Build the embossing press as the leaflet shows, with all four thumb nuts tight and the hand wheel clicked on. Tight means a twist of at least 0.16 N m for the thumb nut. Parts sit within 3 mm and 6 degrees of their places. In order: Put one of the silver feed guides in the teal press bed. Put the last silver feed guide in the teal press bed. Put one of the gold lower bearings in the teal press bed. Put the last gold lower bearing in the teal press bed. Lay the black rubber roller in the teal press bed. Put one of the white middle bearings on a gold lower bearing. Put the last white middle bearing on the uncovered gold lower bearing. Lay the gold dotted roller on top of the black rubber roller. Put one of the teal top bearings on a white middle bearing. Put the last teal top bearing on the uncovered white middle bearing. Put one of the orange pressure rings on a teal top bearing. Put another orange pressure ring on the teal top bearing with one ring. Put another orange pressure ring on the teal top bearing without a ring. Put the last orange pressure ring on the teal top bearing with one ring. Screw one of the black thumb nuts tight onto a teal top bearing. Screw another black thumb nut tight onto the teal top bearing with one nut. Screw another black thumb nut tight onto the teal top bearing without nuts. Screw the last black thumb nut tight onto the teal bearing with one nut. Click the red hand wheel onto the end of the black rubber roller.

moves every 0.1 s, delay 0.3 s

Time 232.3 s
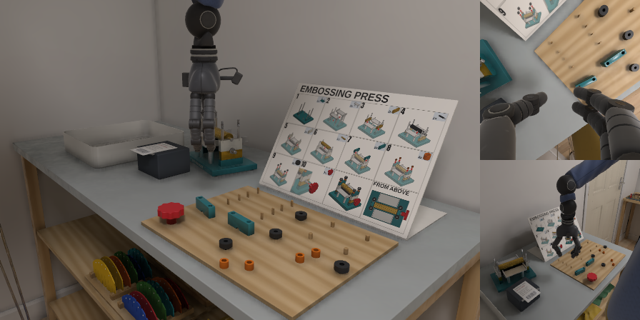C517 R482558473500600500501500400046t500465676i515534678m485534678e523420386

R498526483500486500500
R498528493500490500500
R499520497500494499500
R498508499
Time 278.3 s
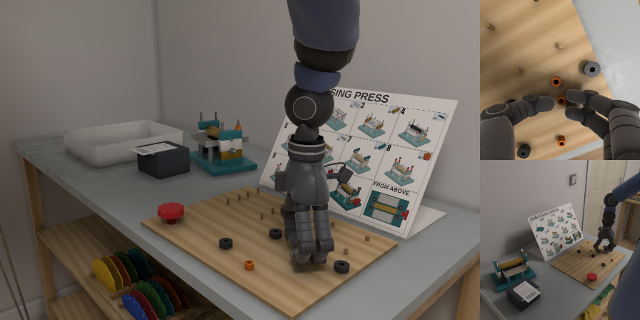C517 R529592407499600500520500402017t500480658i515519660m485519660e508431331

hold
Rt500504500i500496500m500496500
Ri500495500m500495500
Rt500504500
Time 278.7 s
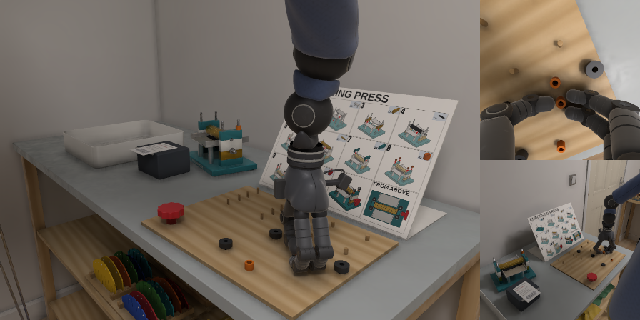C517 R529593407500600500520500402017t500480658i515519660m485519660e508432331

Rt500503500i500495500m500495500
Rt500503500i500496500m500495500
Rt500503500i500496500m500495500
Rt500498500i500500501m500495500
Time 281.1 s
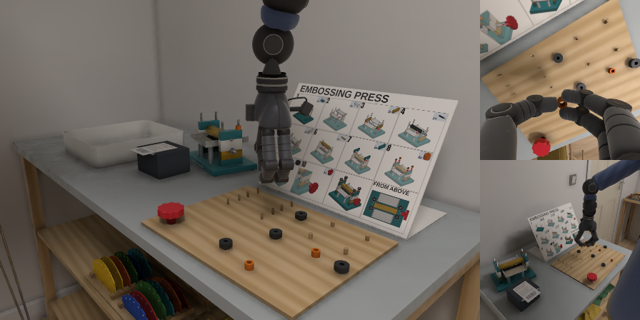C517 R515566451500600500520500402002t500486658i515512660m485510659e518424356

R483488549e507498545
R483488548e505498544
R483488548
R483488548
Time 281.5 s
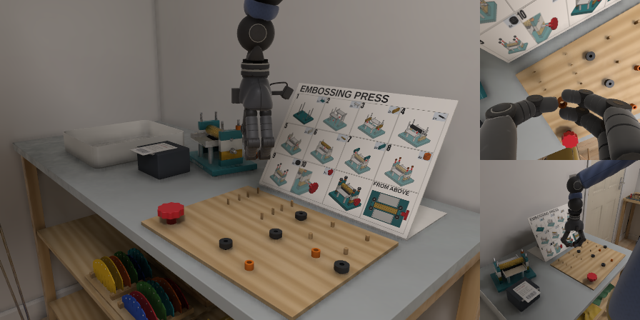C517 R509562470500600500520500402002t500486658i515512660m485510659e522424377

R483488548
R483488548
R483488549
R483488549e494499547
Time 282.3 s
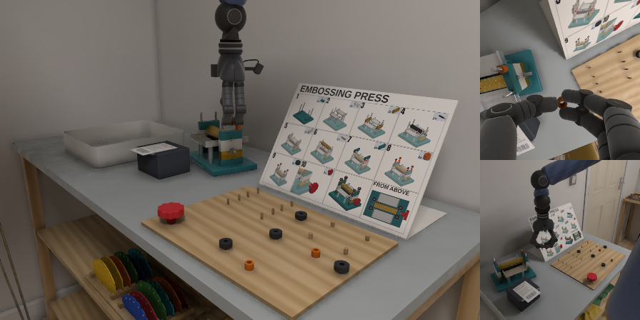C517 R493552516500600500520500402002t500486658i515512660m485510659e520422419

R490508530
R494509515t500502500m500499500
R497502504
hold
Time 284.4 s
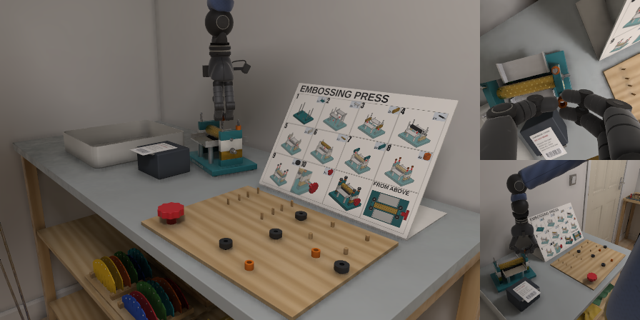C517 R489556535502600502520501402002t500486659i515512660m485510660e514427438

R498504500
R498504500
R499504500
R499504500
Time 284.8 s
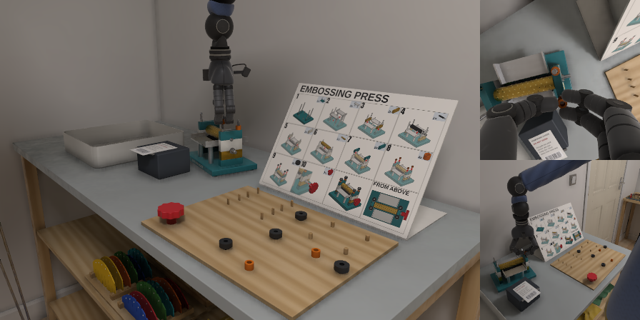C517 R489559535502600502520501402002t500486659i515512660m485510660e514428439

R498504500
R498505500
R499505500
R499504501
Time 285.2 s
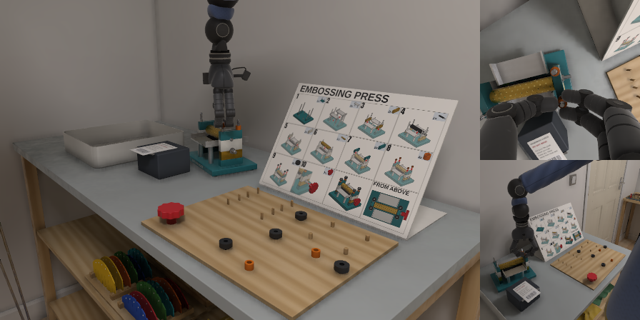C517 R489561535502600502520501402002t500486659i515512660m485510660e513430439

R499503501
R498502500
hold
hold
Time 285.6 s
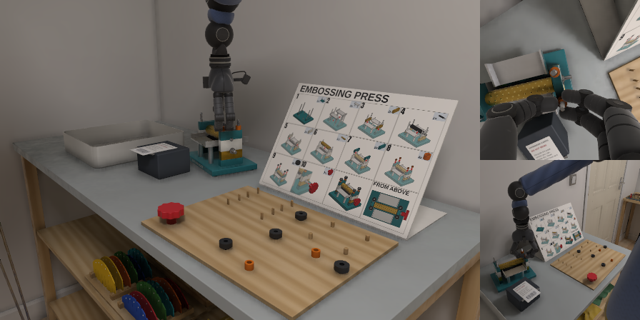C517 R489564535502600502520501402002t500486659i515512660m485510660e513431439

Rt500502499m500500501
Rt500502498
hold
Rt500501499i500499499
Rt500500501i500501500m500501500
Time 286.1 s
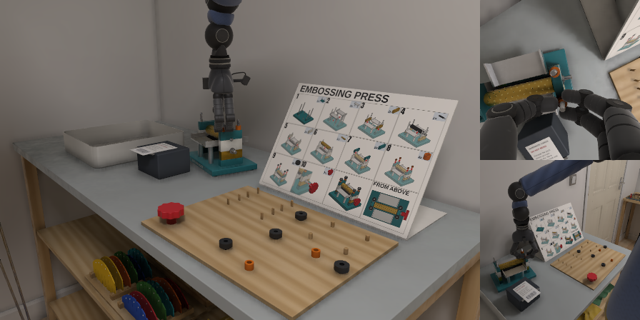C517 R489564535502600502520501402002t500486659i515512660m485510660e513432439

Rt500498501i500502500m500502500
Rt500497500i500503500m500504500
Rt500495500i500504500m500505500
Rt500493500i500506500m500509500
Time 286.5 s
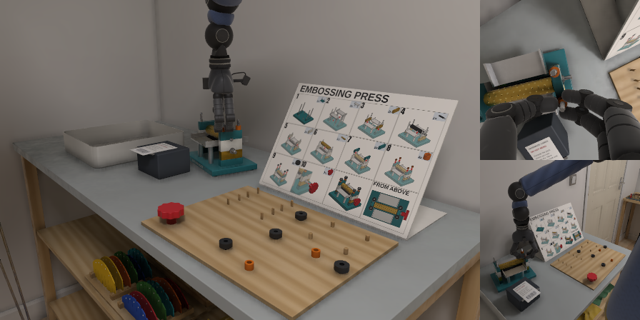C517 R489564535502600502520501402003t500486659i515513660m485510660e513432439

R499499500t500496500i500506500m500507500
Ri500506501m500504500
Ri500502500
Ri500499500
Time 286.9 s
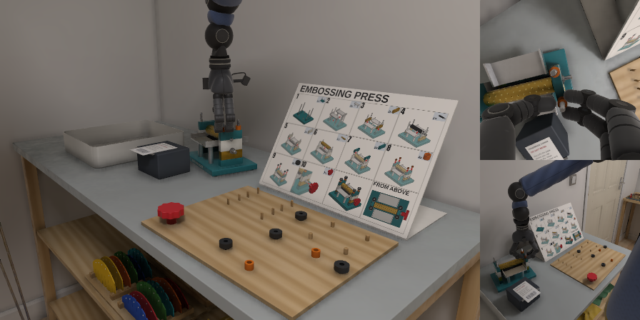C517 R489564535502600502520501402016t500479659i515518660m485518660e513432439

R499487499
R499468497
R501463484
R502472464499500500500
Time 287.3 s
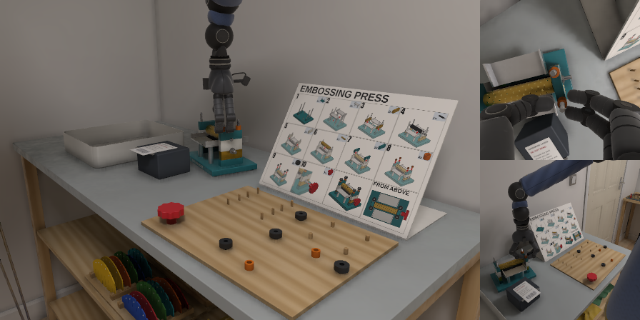C517 R489564535502600502520501402018t500479659i515520660m485519660e513431439

R505484452
R506494447499500501500e512492453
R506500447
R505502448
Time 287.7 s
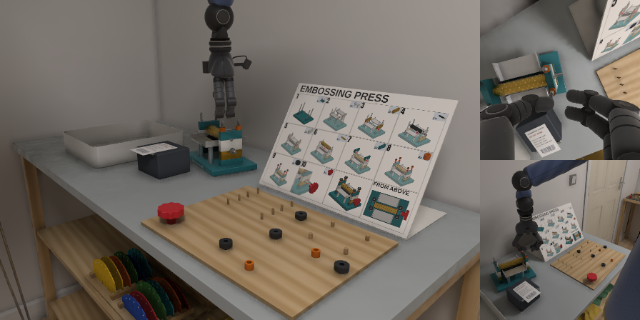C517 R491550524503600502520501402018t500479659i515519660m485519660e518423424

R505504448
R505505447
R505504447499500501500
R505504447e500498448
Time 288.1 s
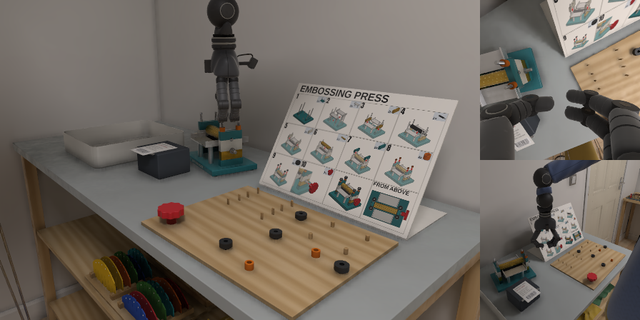C517 R494551497502600502520501402018t500479659i515519660m485519660e522421402

R506504448
R506504448
R505504448
R505503448
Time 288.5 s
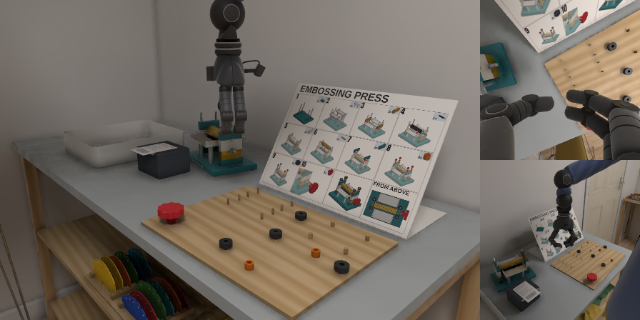C517 R497553476501600501520501402018t500479659i515519660m485519660e522421379

R506504447e488498447
R505504447499500501500
R505503448
R505504447
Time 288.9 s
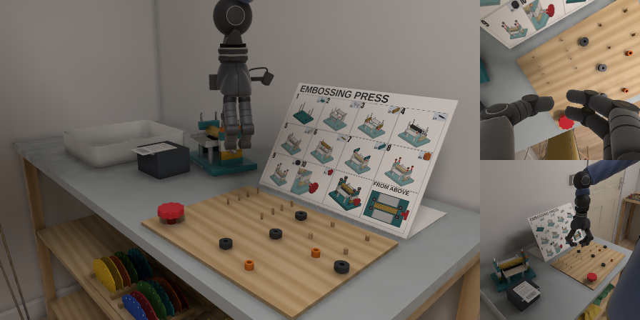C517 R500556453501600501520501402018t500479659i515519660m485519660e518421355

R506505448
R506506448
R505509450e476499455
R505515451e477499461
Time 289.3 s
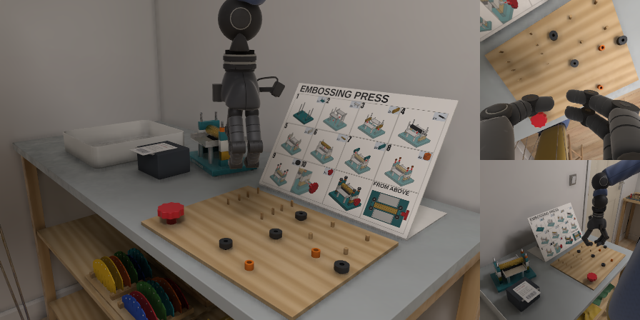C517 R504558426500600501520501402018t500479659i515519660m485519660e509421331

R504525460499500500500
R502537472
R500542485
R500542495
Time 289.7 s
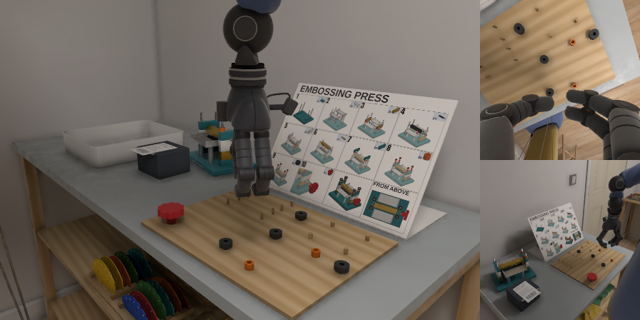C517 R506564407500600500520500402018t500479659i515519660m485519660e500422315

R499529500
R498511500
hold
hold
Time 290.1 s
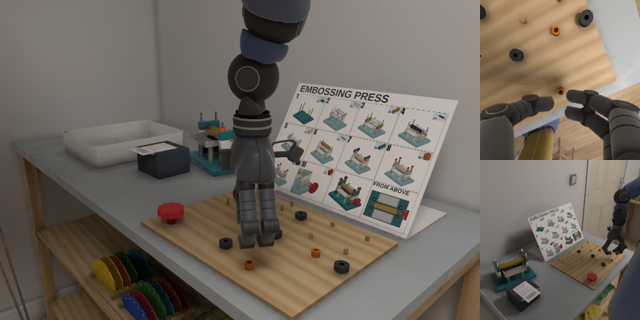C517 R507584401500600499520499402018t500479659i515519660m485519660e502428318

hold
hold
R499499501
R499499501
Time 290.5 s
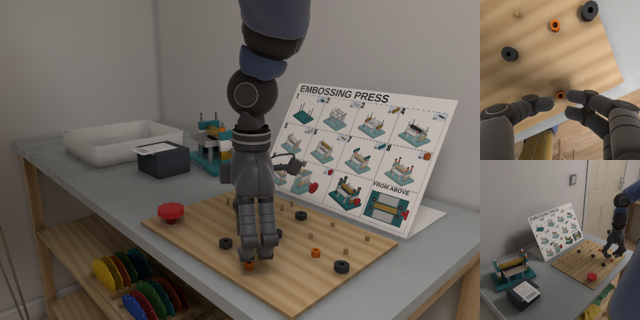C517 R507584401500600500520500402018t500479659i515519660m485519660e502428318

R499498501
hold
hold
R499500500
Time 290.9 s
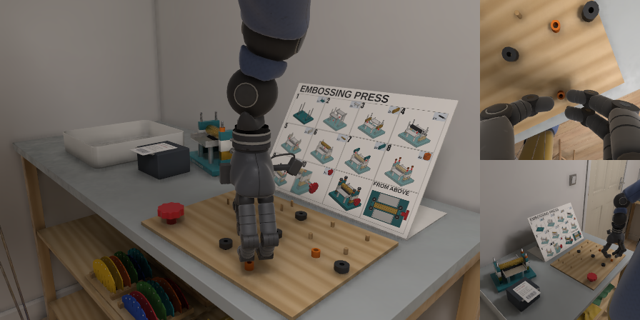C517 R507584401500600500520500402018t500479659i515519660m485519660e502429318

R498506500
R497511499
R498514499e503506507
R499514500e504505508
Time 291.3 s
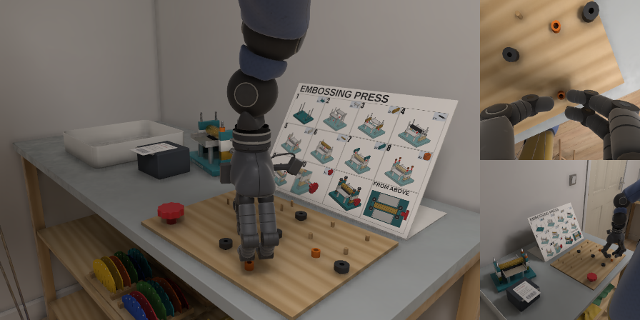C517 R507585401500600500520500402018t500479659i515519660m485519660e502429319

R499510501
R498507500
hold
hold
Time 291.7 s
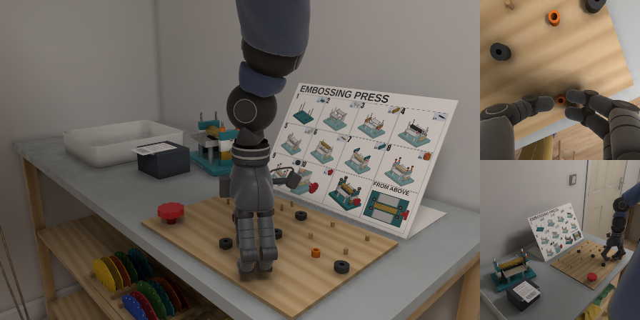C517 R507592401500600500520500402018t500479659i515519660m485519660e504431322

hold
Rt500504500i500496500m500496500
hold
Rt500504500i500495500m500495500
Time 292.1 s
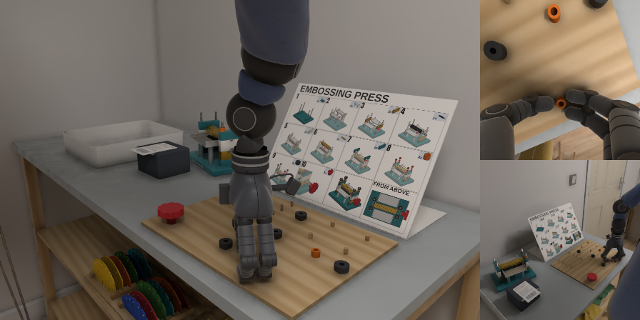C517 R507593401500600500520500402017t500479658i515519660m485519660e504432322

Rt500503500i500496500m500495500
Rt500503500i500496500m500495500
Rt500503500i500496500m500495500
Rt500499500i500496500m500495500
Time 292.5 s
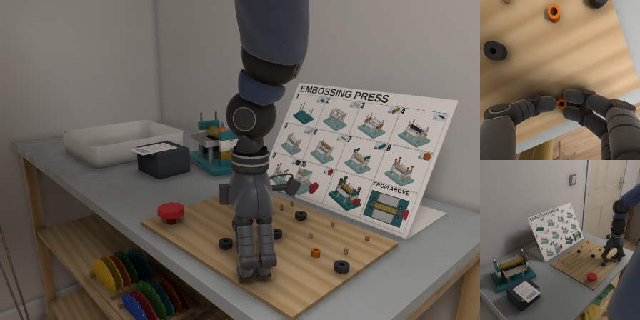C517 R507593401500600500520500402007t500484658i515513660m485513660e504432322

Rt500499500i500501500m500500499
Rt500502499i500500499m500499499
Rm500500499
Rt500503499i500498500m500498500
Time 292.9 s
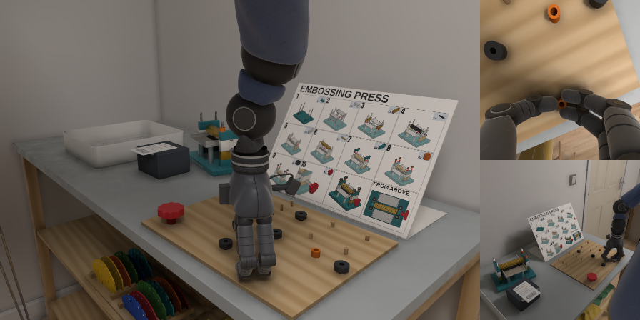C517 R507593401500600500520500402004t500484658i515511660m485510660e504432322

R499499500m500498499
hold
R499495500t500503499i500498499
R499488500
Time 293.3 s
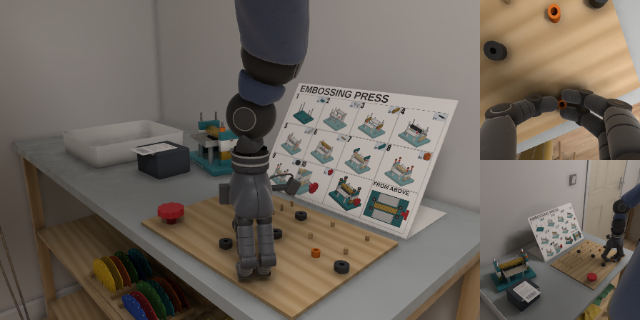C517 R507593401500600500520500402003t500485658i515511660m485511660e504432322

R498480503
R498472507
R497468517
R495468530
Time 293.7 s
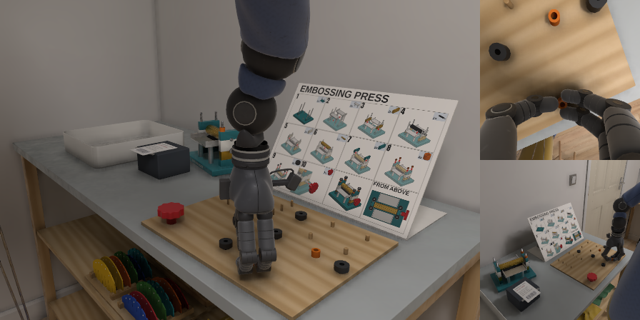C517 R507587402500600500520500402002t500486658i515510659m485511660e503430320

R492472541e516493526
R492477547e520494536
R492483549
R492487549
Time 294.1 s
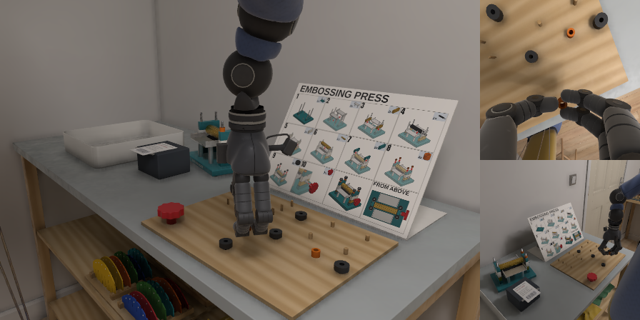C517 R505575413500600501520500402002t500486658i515510659m485511660e506426325

R491489550
R491489550e516502546
R491490550e515499547
R492489550e512500548
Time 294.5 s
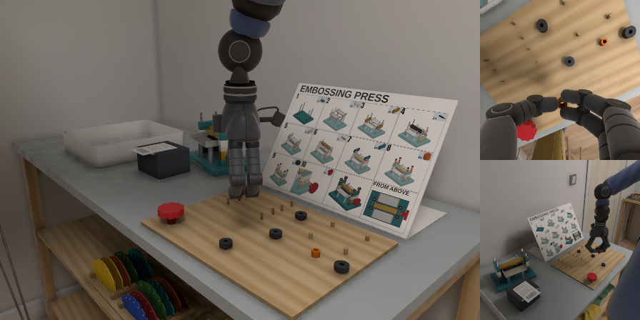C517 R502569435500600500520500402002t500486658i515510659m485511660e514427344

R491489550e510501546
R491490550i500499500m500497499e508502546
R491490550e506501547
R491489550e505498546
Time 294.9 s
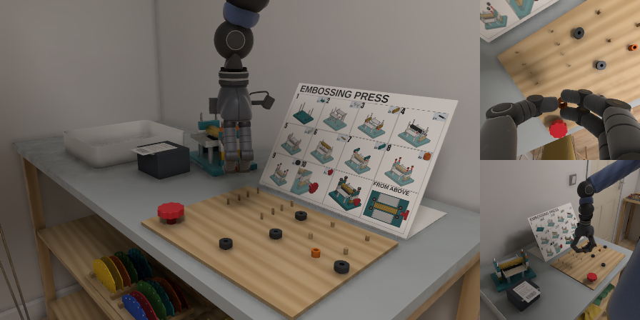C517 R498565458500600500520500402002t500486658i515510659m485511660e520426367

R492489550
R491489550
R492489551
R491490550501500500500
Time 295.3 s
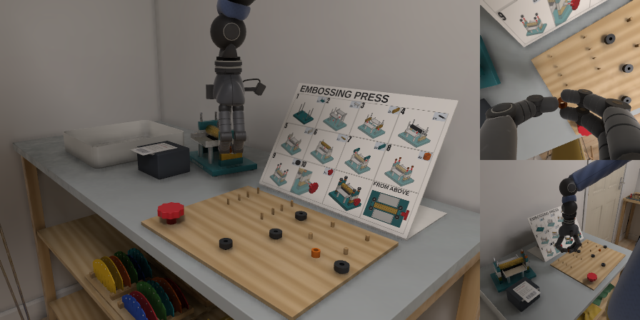C517 R495561483500600500520500402002t500486658i515510660m485511660e522426389

R491490550e495499546
R491489550e494495546
R491489550e492499545
R491490549e490502545
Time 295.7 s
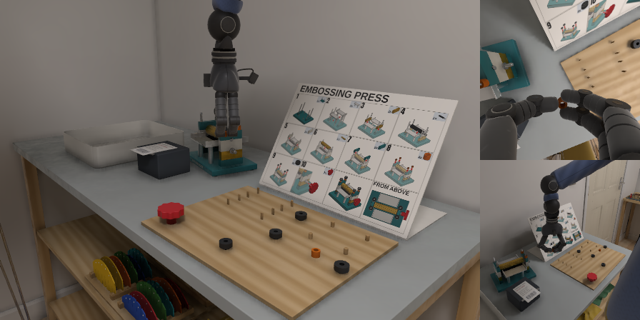C517 R492557503500600500520500402002t500486658i515510660m485511660e521425410

R491489549e489501543
R491489550e487499545
R491490549
R492489550
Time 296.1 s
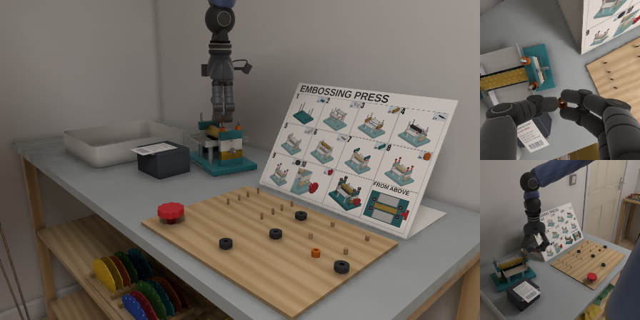C517 R488553525499600500520500402002t500486658i515510660m485511660e517424430

R491489550
R491490551
R491493550
R491497550
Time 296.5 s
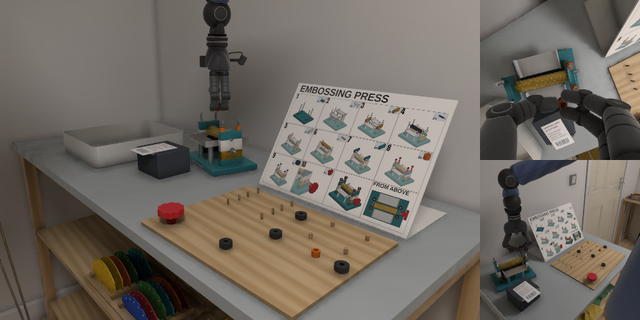C517 R485549547499600500520500402002t500486658i515510660m485511660e509423450

R492505543
R494517530
R497520516
R499510505
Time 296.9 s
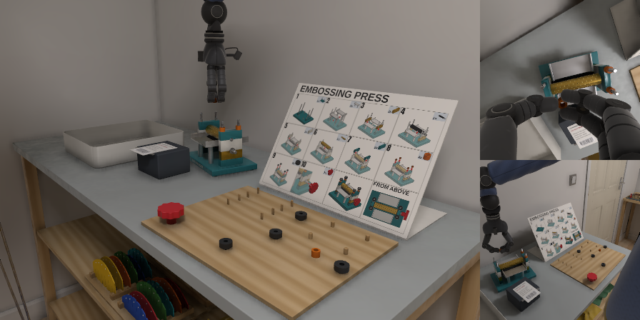C517 R481548569499600500520500402002t500486658i515510660m485510660e498425469

hold
R498498499501500499500
hold
hold
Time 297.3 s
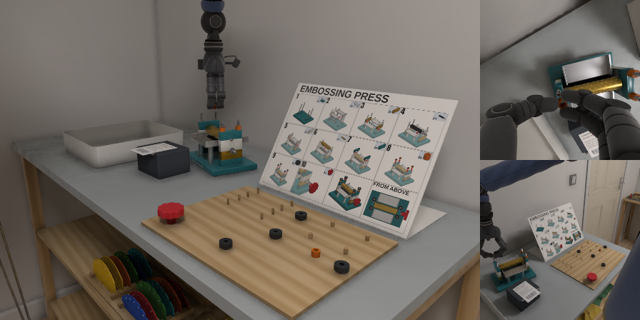C517 R481554573500600500520500402002t500486658i515510660m485510660e495428473

hold
hold
R498500499
hold
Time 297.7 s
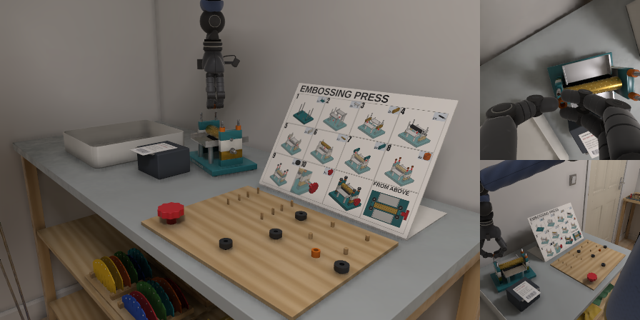C517 R481554573500600501520501402002t500486658i515510660m485510660e495428473

hold
hold
R499499501
R500500503499500499500
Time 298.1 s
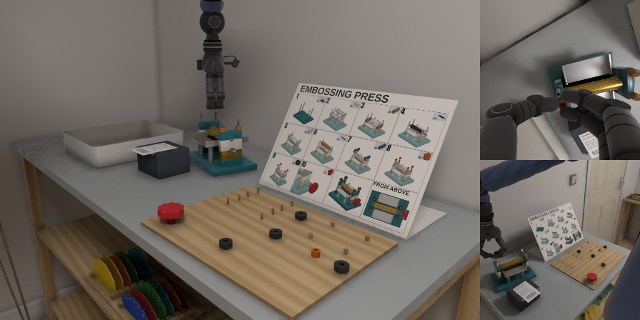C517 R481554573500600501520501402002t500486658i515510660m485510660e495429473

R501501504498500499500
R502501504498500499500
R502501504498500499500
R501502503
R499503501
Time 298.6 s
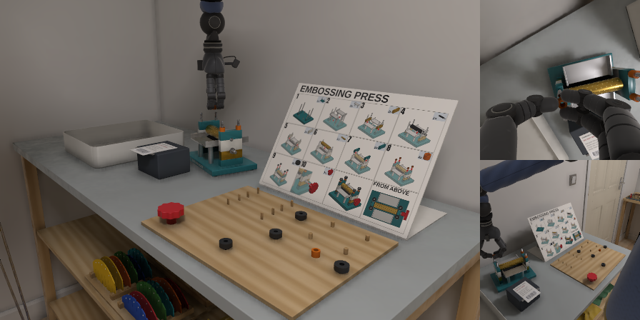C517 R482555574501600499520499402002t500486658i515510660m485510660e493429476

R499504500500500499500
R499504500
R499504500
R499505500
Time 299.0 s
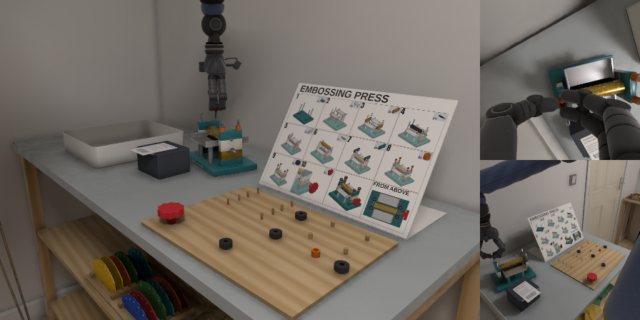C517 R482557575502600497520497402002t500486658i515510660m485510660e491430478

R498505500
R498504500
R499504500
R499504500m500496498
